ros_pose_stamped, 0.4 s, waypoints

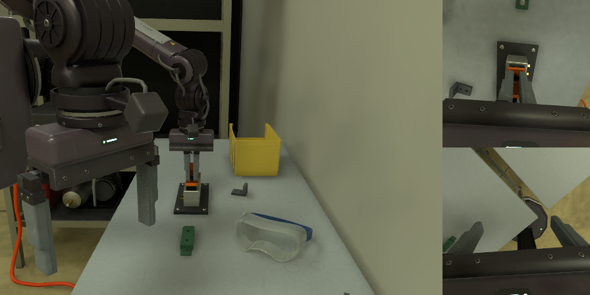R 441 48 254, 0 0 -100, 0 -100 0, 110. L 124 528 95, 0 0 -100, -77 -64 0, 9. Base. Camera 751 -150 460, -59 75 -30, 78 62 2
right_pose: {position: {x: 0.4410, y: 0.0475, z: 0.2544}, orientation: {x: 1.000, y: 0.000, z: -0.001, w: 0.001}}
right_gripper: {position: 0.1100}
left_pose: {position: {x: 0.1243, y: 0.5283, z: 0.0950}, orientation: {x: -0.906, y: 0.422, z: 0.000, w: 0.001}}
left_gripper: {position: 0.0088}
base: {forward: 0.0000, left: 0.0000, turn_left: 0.000}

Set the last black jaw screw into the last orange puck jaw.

right_pose: {position: {x: 0.4408, y: 0.0477, z: 0.2544}, orientation: {x: 1.000, y: 0.000, z: 0.000, w: 0.001}}
left_pose: {position: {x: 0.1238, y: 0.5285, z: 0.0922}, orientation: {x: -0.906, y: 0.422, z: 0.001, w: 0.001}}
left_gripper: {position: 0.0003}
base: {forward: -0.0002, left: 0.0000, turn_left: 0.000}
